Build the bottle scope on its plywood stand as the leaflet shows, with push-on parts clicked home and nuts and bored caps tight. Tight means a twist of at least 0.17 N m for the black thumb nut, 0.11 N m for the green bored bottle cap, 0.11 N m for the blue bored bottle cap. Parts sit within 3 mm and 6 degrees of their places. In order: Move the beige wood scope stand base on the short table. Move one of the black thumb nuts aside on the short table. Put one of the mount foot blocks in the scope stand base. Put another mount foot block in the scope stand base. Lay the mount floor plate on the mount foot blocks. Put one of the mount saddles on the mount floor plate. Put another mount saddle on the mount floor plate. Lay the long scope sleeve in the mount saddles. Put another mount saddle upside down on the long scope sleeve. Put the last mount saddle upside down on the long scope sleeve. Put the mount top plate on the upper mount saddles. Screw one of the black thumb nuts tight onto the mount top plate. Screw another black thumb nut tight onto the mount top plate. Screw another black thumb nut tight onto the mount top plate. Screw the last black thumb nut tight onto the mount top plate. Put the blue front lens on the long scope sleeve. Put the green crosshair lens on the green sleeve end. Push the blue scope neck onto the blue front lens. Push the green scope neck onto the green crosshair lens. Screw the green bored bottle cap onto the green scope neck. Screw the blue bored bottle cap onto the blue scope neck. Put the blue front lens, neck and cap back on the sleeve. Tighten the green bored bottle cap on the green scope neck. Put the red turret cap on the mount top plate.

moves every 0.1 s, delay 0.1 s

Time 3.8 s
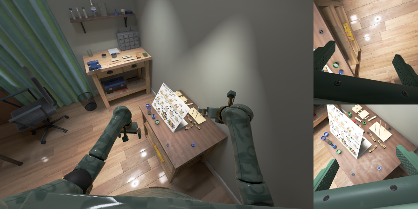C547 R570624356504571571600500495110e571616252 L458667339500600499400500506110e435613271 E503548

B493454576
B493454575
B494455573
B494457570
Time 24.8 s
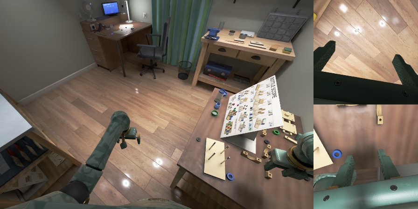C547 R617633284514599498588486455044e622581214 L458666331500600499400500506110e434615263 E503548

R554501494505534493500
R556504500506534492500
R556514504507533492500
R556524506508530492500
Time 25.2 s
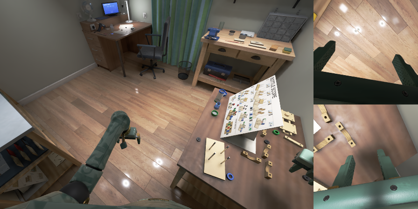C547 R643635281525597495547484413044e620584213 L458666331500600499400500506110e434615263 E503548

R554532508508528492500
R552537509509528493500
R550538508509526493500
R546535507508523493500
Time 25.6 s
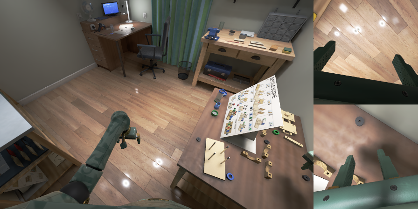C547 R664648285531595494510491401044e619589222 L458666331500600499400500506110e434615263 E503548

R534526505506518494500
R521516503504511496500
R511507501502505497500
R503502500
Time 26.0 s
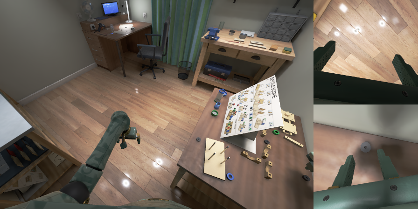C547 R679660287536593493482499402044e617591235 L458666331500600499400500506110e434615263 E503548

hold
hold
R502505499
R503512498
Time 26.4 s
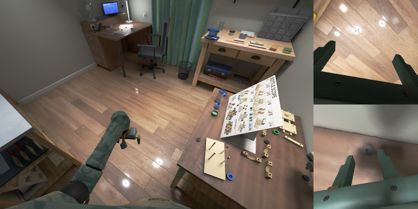C547 R679660287537593493482500402044e617592235 L458666331500600499400500506110e434615263 E503548

R504516498
R505518497
R505517498
R504513499
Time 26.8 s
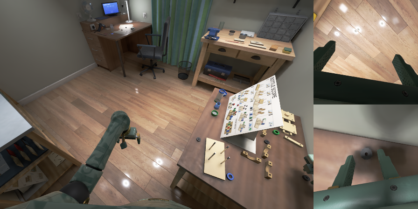C547 R682668286537593493482500402044e616592240 L458666331500600499400500506110e434615263 E503548

R504510499
R503508498
R502504499
hold
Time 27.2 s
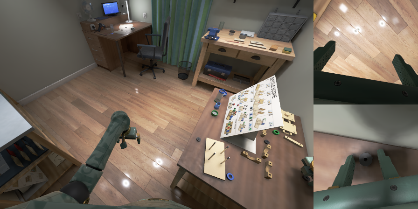C547 R683672286537593493482500402044e616592243 L458666331500600499400500506110e434615263 E503548

hold
R500499500500501500460
R500500500500501500460
R499500500500500500464
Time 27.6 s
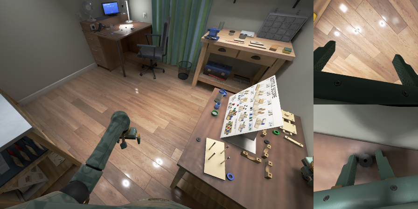C547 R683672286537593493481500402024e616592243 L458666331500600499400500506110e434615263 E503548

hold
R500499500
R500494500
R500488500
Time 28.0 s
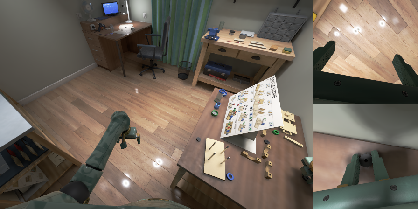C547 R683671286537593493482500402024e616592243 L458666331500600499400500506110e434615263 E503548

R500481499
R500477499
R500480500
R500486500
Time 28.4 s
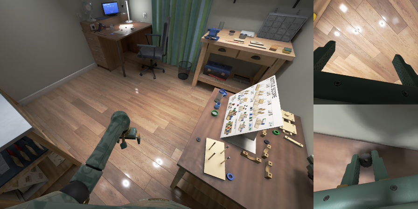C547 R683663286537593493482500402024e618591238 L458666331500600499400500506110e434615263 E503548

R500492500
hold
hold
hold
R494494501502500502500
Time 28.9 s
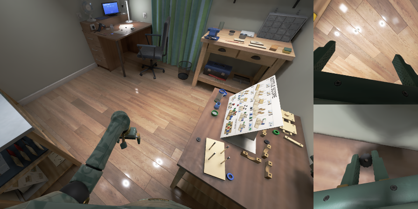C547 R683661286537593493481500402024e618591237 L458666331500600499400500506110e434615263 E503548

R486485503503499504500
R475473506505498507500
R466463510507498510500
R460456511508498512500
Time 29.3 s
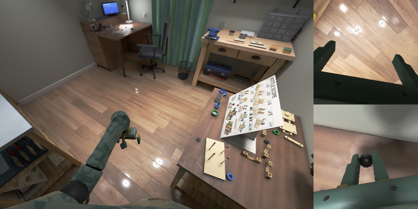C547 R675652288530595500483505402024e618591229 L458666331500600499400500506110e434615263 E503548

R458453512508497513500e503494484
R456453512508497514500e506491487
R456453513509497515500
R456451513510497517500
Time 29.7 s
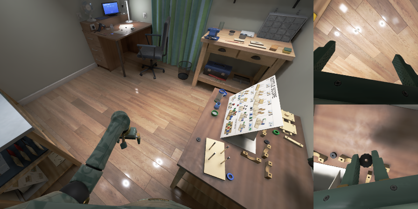C547 R657632294512598513485515402024e619588222 L458666331500600499400500506110e434615263 E503548

R455451513511496518500
R455450513512496517500
R455450512512496517500e508486495
R455449512511496518500e507488499
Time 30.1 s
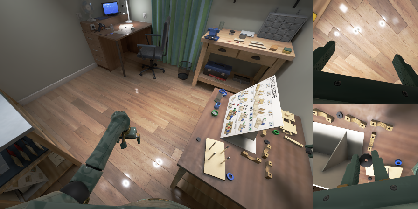C547 R640613299491595528485527405023e622583219 L458666331500600499400500506110e434615263 E503548

R455449513511496518500e507489501
R455449513511496517500e507490503
R455448512511496516500e507491505
R456448511510497514500e507490508
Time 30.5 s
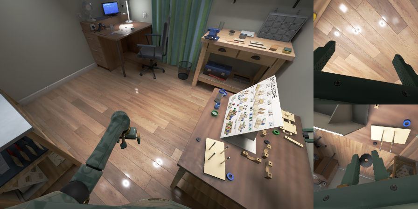C547 R619588305464583543481539410023e626577219 L458666331500600499400500506110e434615263 E503548

R456448511509497514500e507490511
R458450511509497513500e507490513
R462454510509497512500e506491513
R472465507507498510500e504494511
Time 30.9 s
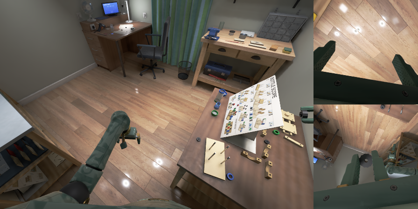C547 R601567310448568552477547415023e629572224 L458666331500600499400500506110e434615263 E503548

R482477504504499507500e502497507
R491488502502499503500
hold
hold
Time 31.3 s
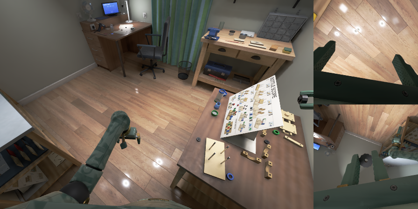C547 R594559311442561554475549417023e630571227 L458666331500600499400500506110e434615263 E503548

hold
B501502499
B503508494
B506517487
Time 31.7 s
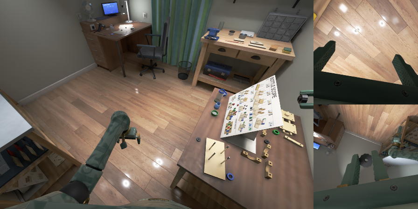C547 R594559311442561554475549417023e629571227 L457666331500600499400500506110e433615263 E503548

R497499500500500500500 B509526480
B512535473
B515543467
B518549462
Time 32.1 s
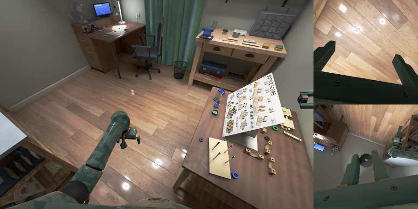C547 R594559311442561554475549417023e632571228 L458666331500600499400500506110e436615261 E503548

B521554459
B523558455
B523561452
B524564451
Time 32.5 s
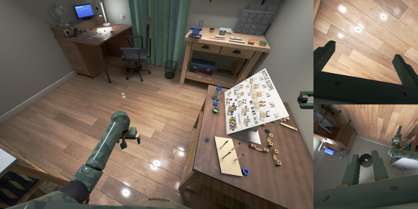C547 R594559311442561554475549417023e629571226 L458666331500600499400500506110e434615263 E503548

B524563452
B524563451
B523559454
B522556456
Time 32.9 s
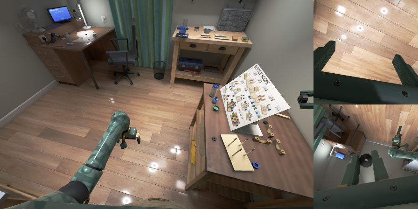C547 R594559311442561554475549417023e630571227 L458666331500600499400500506110e434615263 E503548

B519550461
B516545466
B513538471
B511529478
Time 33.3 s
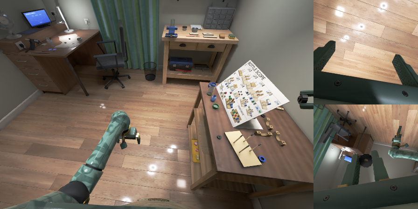C547 R594559311442561554475549417023e632571227 L458667331500600499400500506110e436615261 E503548

B508521485
B504512491
hold
B503501497
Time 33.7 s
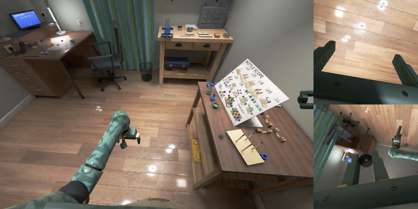C547 R594559311442561554475549417023e630571226 L458667331500600499400500506110e435615263 E503548

B507501495
B511502492
B515503489
B518504486
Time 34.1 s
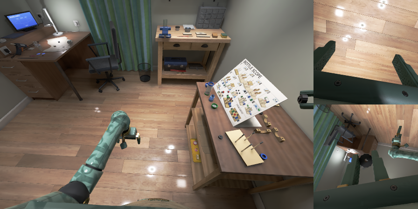C547 R594559311442561554475549417023e630571226 L458667331500600499400500506110e434615262 E503548

B521504484
B524505481
B527506479
B529507478
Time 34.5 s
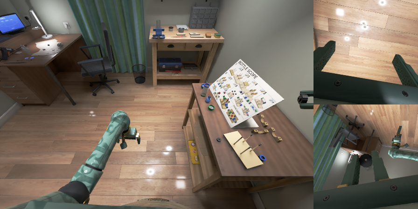C547 R594559311442561554475549417023e630571227 L458666331500600499400500506110e434615263 E503548

B531507477
B532507475
B533507474
B533507474
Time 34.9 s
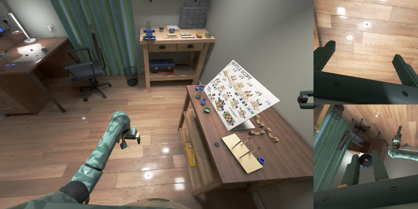C547 R594559311442561554475549417023e630571226 L458666331500600499400500506110e434615263 E503548

B533507475
B533507475
B532507476
B530507477
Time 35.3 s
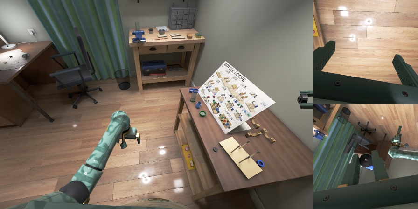C547 R594559311442561554475549417023e630571226 L458667331500600499400500506110e434615263 E503548

B527506479
B525506481
B522505483
B519504485
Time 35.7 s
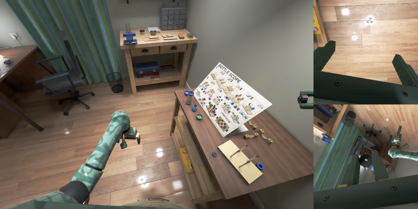C547 R594559311442561554475549417023e630571226 L458666331500600499400500506110e434615261 E503548

B516504488
B512503491
B508502494
B504501497
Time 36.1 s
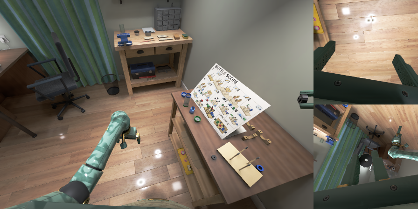C547 R594559311442561554475549417023e630571226 L458667331500600499400500506110e434615263 E503548

hold
hold
hold
hold
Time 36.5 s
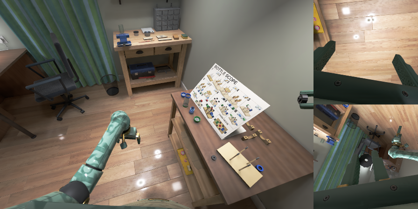C547 R594559311442561554475549417023e630571226 L458667331500600499400500506110e434615263 E503548

hold
B503501498
B508502495
B512503491
B516504488
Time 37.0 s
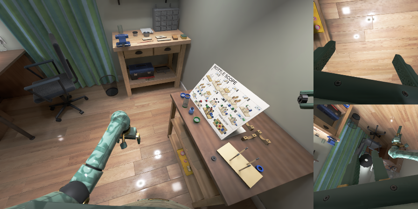C547 R594559311442561554475549417023e630571227 L458666331500600499400500506110e434615262 E503548

B521506485
B525507482
B528507480
B529508479
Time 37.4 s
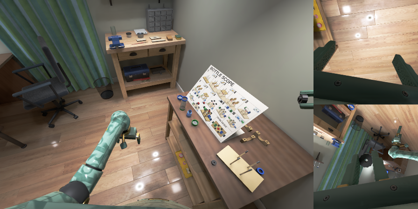C547 R594559311442561554475549417023e630571226 L458667331500600499400500506110e434615263 E503548

B531508478
B532508477
B532508478
B531508478
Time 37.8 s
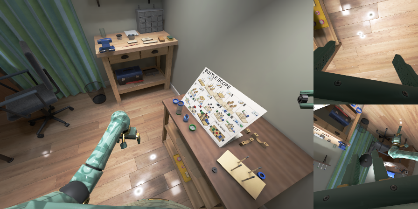C547 R594559311442561554475549417023e630571226 L458667331500600499400500506110e434615263 E503548

B529508479
B527507481
B524506483
B520505486
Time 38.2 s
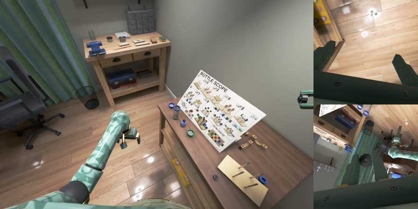C547 R594559311442561554475549417023e630571226 L458667331500600499400500506110e434615261 E503548

B516504489
B511503492
B506502495
hold
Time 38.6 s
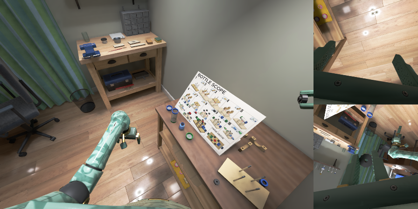C547 R594559311442561554475549417023e630571226 L458667331500600499400500506110e434615263 E503548

hold
hold
hold
hold
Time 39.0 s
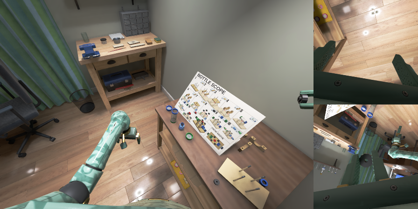C547 R594559311442561554475549417023e630571226 L458666331500600499400500506110e434615263 E503548

R500502500 L500502500
R500507500e503499494 L500507499e500507500
R500512500e504502492 L500512499e500514500
R500516500e503509495 L500517500e501520500
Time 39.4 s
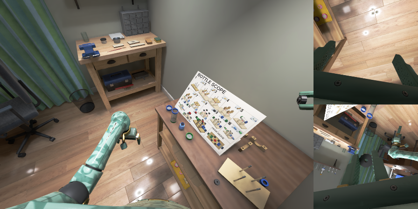C547 R594559311442561554475549417023e630569224 L458667330500600499400500506110e434615262 E503548

R500520501500500500500e501514497 L500521500e500522501
R499525501e500518497 L500525500e499522501
R499525500e499519496 L500525500e499521501
R500522499e499519498 L499522499e499521501
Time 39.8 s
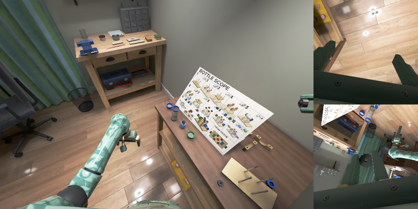C547 R594561308442561554475549417023e630568219 L458669327500600499400500506110e434616260 E503548

R500520500e500518500 L499520499499500500500e500521500
R500518500e500518501 L500519500e501521501
R500519500e500518500 L500519500e500522500
R499521500e500520500 L500521500e499523500
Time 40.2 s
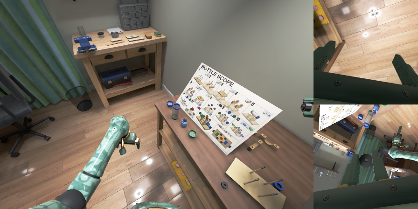C547 R594561305442561554475549417023e630567216 L457669324500600498400500506110e433616257 E503548

R499521500e499521501 L500521500e500523500
R500520500e499520501 L500520500e501523500
R500520499499500500500e499519500 L500520499e500523499
R500521499e499520500 L500521499e499522500
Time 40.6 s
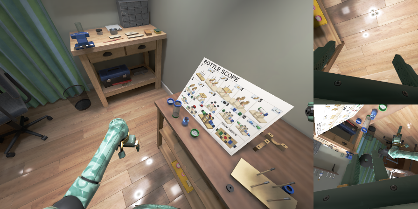C547 R593560301442561554474549417023e629566212 L457668320500600498400500506110e433617253 E503548

R500521500e499520500 L500521500e499522500
R500520500e499520500 L500520500e500522500
R499519500e498520500 L500519500e500522500
R499519500e498519499 L500520500e500522500
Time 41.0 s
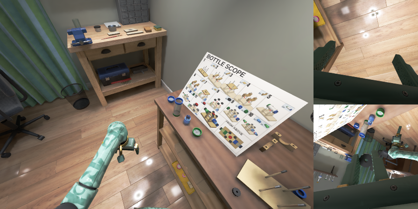C547 R593560298442562553474548416023e629565208 L457668316500600498400500506110e433616249 E503548

R500520499e498519499 L500520500e500522500
R500520499e498520498 L500520500e500522499
R500519500e498518499 L500519500e500522499
R499518499e498517498 L500518500e500522499
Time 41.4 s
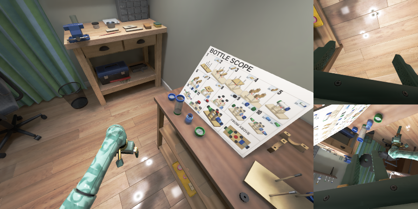C547 R593560293442562553474549416023e627564203 L457668312500600498400500506110e433616245 E503548

R499515499501499500500e498516498 L500516500e501522499
R500511499e499513499 L500511500501500500500e502520499
R500506499e499506498 L499506500e501512499
Re500499497 L500501500
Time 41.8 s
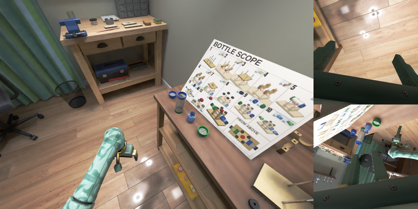C547 R593557288442561554475549417023e627562198 L457665307500600499400500506110e433617240 E503548

hold
R500500499
L499501500
hold
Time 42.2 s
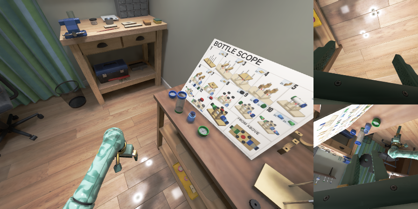C547 R593557288442561554475549417023e627562198 L457665307500600499400500506110e433618240 E503548

R503500500500501499500
R512501501498501497500
R526501503496501494500
R544502505493502490500
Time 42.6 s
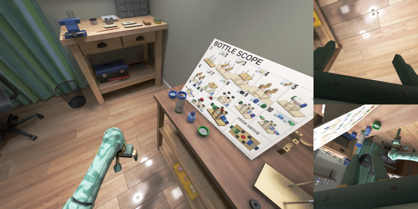C547 R599557289445565552476548415023e628560199 L457665308500600499400500506110e433618240 E503548

R558502506490503486500
R565502506488504483500
R567503504487505480500
R569503500485505477500
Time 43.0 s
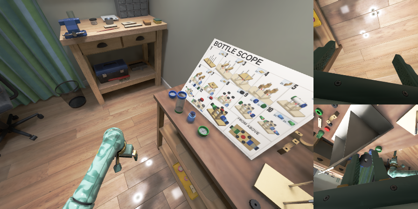C547 R622558291461581544482539410023e632552204 L457665308500600499400500506110e433618240 E503548

R562506491483506474500
R544514477482506473500
R526526469484505476500
R514544471487504480500
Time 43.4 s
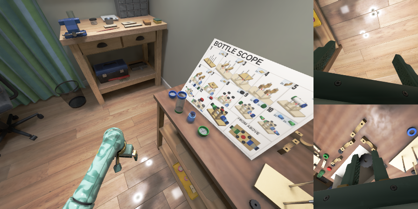C547 R645563284497597523486522404023e634544211 L457665307500600499400500506110e433618240 E503548

R506558476489504484500
R503562479490503485500
R503560479490503486500e491523486 Le500500499
R503556480491503487500e492523492
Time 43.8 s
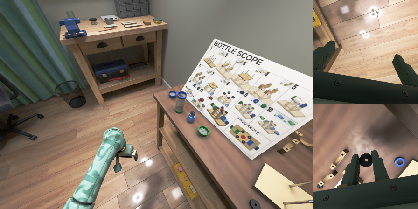C547 R648588274522597505485509402023e631550202 L457665308500600499400500506110e433618240 E503548

R502549484492502488500e494516493
R501535488495501491500
R500522492497501495500
R500515496
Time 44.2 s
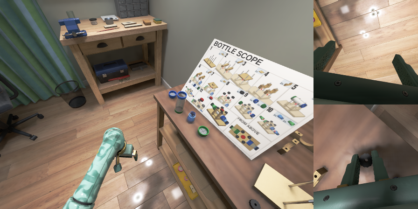C547 R648608268537593494482501402023e628558199 L457665308500600499400500506110e433618240 E503548

R500512499
R500511500
R500509500
hold
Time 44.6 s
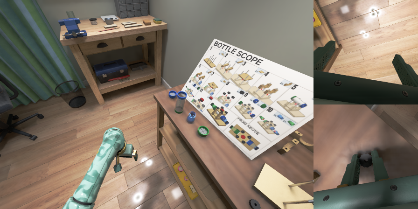C547 R648613267537593493482500402023e628559199 L457665308500600499400500506110e433618240 E503548

R500500500
hold
hold
R500502500
R500504500
